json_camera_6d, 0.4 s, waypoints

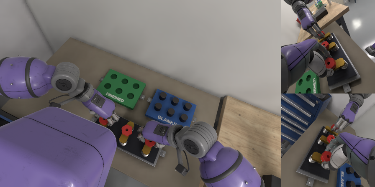R 35 172 605, -6 48 87, -87 -45 19, 32, tips 17 23 124, 24 70 125, 7 71 125, -10 41 58. L -136 95 633, -7 48 88, -93 -35 11, 33, tips 13 -22 124, 24 -70 125, 6 -69 125, -10 -41 59. Camera 709, 7 -48 -87
{"right": {"position": [0.035, 0.172, 0.605], "rotation": [-0.488, 0.748, -0.449, -0.870, -0.455, 0.188], "gripper": 0.032, "thumb": [0.017, 0.023, 0.124], "index": [0.024, 0.070, 0.125], "middle": [0.007, 0.071, 0.125], "ring": [-0.010, 0.041, 0.058]}, "left": {"position": [-0.136, 0.095, 0.633], "rotation": [-0.363, 0.806, -0.469, -0.929, -0.353, 0.113], "gripper": 0.033, "thumb": [0.013, -0.022, 0.124], "index": [0.024, -0.070, 0.125], "middle": [0.006, -0.069, 0.125], "ring": [-0.010, -0.041, 0.059]}}

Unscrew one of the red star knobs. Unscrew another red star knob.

{"right": {"position": [0.035, 0.171, 0.605], "rotation": [0.212, 0.862, -0.460, -0.975, 0.155, -0.157], "gripper": 0.018, "thumb": [0.017, 0.052, 0.115], "index": [0.022, 0.057, 0.121], "middle": [0.006, 0.055, 0.120], "ring": [-0.010, 0.042, 0.056]}, "left": {"position": [-0.137, 0.097, 0.632], "rotation": [0.342, 0.836, -0.430, -0.937, 0.267, -0.227], "gripper": 0.017, "thumb": [0.019, -0.052, 0.114], "index": [0.021, -0.053, 0.121], "middle": [0.005, -0.056, 0.120], "ring": [-0.010, -0.043, 0.056]}}
